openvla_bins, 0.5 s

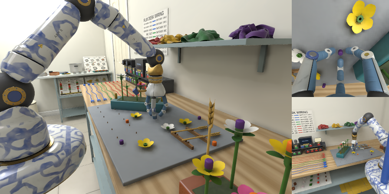R 44 79 773, 1 96 27, 24 -27 93, 31, tips 0 -23 146, 20 12 146, -20 12 146. Base. Camera 323, -3 -96 -28

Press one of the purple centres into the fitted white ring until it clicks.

128 132 129 127 128 128 36 128 131 128 126 126 128 131 126 129 128 128 128
